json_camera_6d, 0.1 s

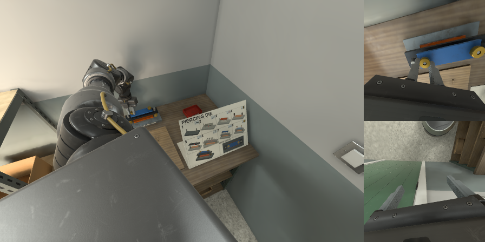R 574 288 229, 0 67 74, -62 -58 53, 110. L -338 -57 971, 1 68 74, 100 3 -4, 24. Base. Head 52 48. Camera 802, 0 -67 -74
{"right": {"position": [0.574, 0.288, 0.229], "rotation": [-0.784, 0.459, -0.418, -0.621, -0.581, 0.526], "gripper": 0.110}, "left": {"position": [-0.338, -0.057, 0.971], "rotation": [0.046, -0.736, 0.675, 0.999, 0.028, -0.038], "gripper": 0.024}, "base": [0.000, 0.000, 0.000], "head": [0.901, 0.834]}

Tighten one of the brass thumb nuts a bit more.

{"right": {"position": [0.574, 0.288, 0.229], "rotation": [-0.784, 0.459, -0.418, -0.621, -0.581, 0.526], "gripper": 0.110}, "left": {"position": [-0.338, -0.057, 0.971], "rotation": [0.469, -0.653, 0.595, 0.883, 0.342, -0.321], "gripper": 0.012}, "base": [0.000, 0.000, 0.000], "head": [0.900, 0.834]}
